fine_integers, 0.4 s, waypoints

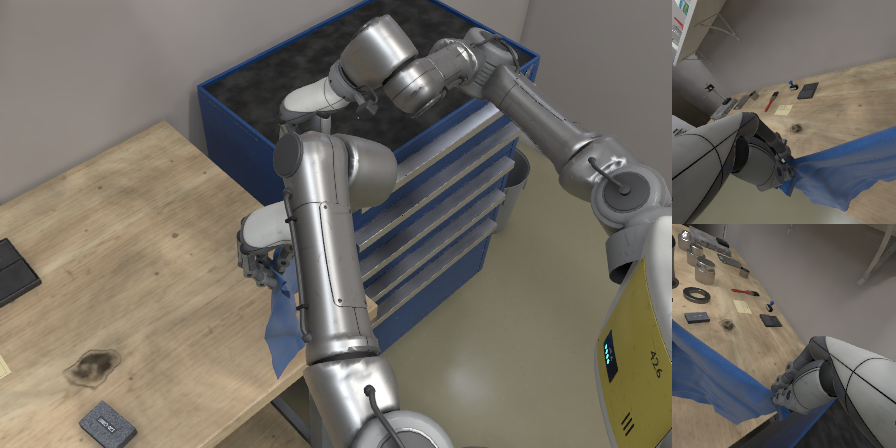R 593 -333 1183, 1 5 -100, 99 -14 0, 0, tips 17 42 135, 26 53 135, 7 54 137, -11 51 132. L 620 -109 1185, 0 -1 -100, -100 -7 0, 0, tips 18 -45 134, 25 -59 135, 6 -58 136, -11 -53 131. Camera 518 481 1964, 2 -65 -76, -100 -4 1
59298,-33315,118280,-23428,-20395,-643,0,1701,4194,13540,2609,5304,13536,685,5367,13663,-1097,5101,13150,62041,-10924,118479,22919,-21337,152,0,1771,-4538,13385,2527,-5931,13547,632,-5812,13555,-1111,-5330,13133

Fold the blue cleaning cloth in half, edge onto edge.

58965,-33284,119152,-23416,-20382,-627,0,1881,5800,12990,2354,4572,13293,639,4766,13404,-1098,5178,13149,61623,-10799,119301,22913,-21338,114,0,1871,-5529,13065,2381,-5231,13288,591,-5506,13326,-1112,-5326,13134
